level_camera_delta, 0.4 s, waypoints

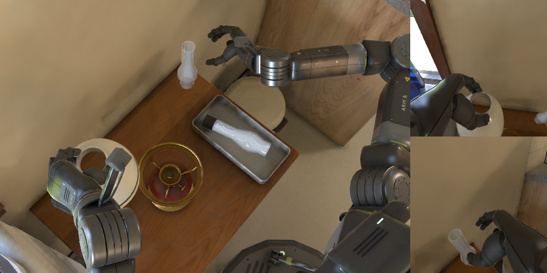R 80 1014 654, -72 69 10, 14 0 99, 62, tips 15 9 124, 24 87 126, 6 85 126, -10 40 66, -21 39 60. L -155 763 252, 17 80 58, 96 1 -28, 48, tips 15 -13 124, 23 -76 125, 6 -77 125, -10 -43 56, -22 -42 51. Camera 1933, 6 93 37, 100 -6 0

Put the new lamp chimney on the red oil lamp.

R453538506500500500493t500503500i500496500m500496500r500500500l500500500 L499502500500500500485t502482498i500508499m500509498r500500500l501500500
